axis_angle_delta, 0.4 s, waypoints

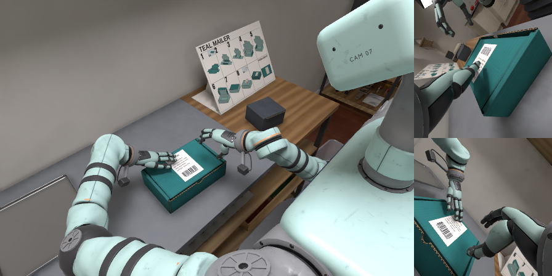R 419 -69 1001, 47 8 -88, 86 16 48, 57, tips 12 5 104, 18 75 105, 3 74 105. L 541 73 910, 16 -9 -98, 21 98 -6, 21, tips 47 -87 62, 23 -117 84, 4 -124 90. Base. Camera 23 332 1575, 52 -51 -68, -70 -71 0

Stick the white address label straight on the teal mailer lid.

right position: 0.6 -3.9 1.2; rotation: 0.00 0.12 0.99 6.7; gripper: 6.0; thumb: 0.0 -0.1 0.0; index: 0.0 0.1 0.0; middle: 0.0 0.1 0.0
left position: -0.5 0.2 1.1; rotation: 0.95 -0.11 0.29 0.9; gripper: 1.8; thumb: 0.0 0.0 0.0; index: -0.1 -0.3 -0.2; middle: 0.0 0.7 0.6
base: 0.1 0.0 0.0
